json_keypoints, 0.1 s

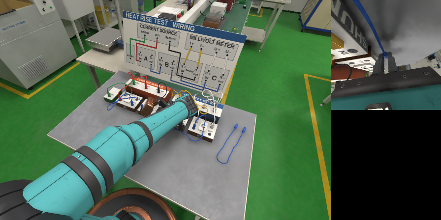R 513 -19 842, 8 64 -76, -99 13 0, 12. Camera 67 -167 1484, 64 13 -76, 21 -98 2
{"arm": {"points": [503.3, -95.9, 932.9, 528.9, -20.7, 841.5, 497.4, -16.8, 841.5]}}

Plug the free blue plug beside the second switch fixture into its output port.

{"arm": {"points": [514.9, -71.5, 998.0, 525.2, -17.5, 890.8, 505.2, -17.4, 890.8]}}
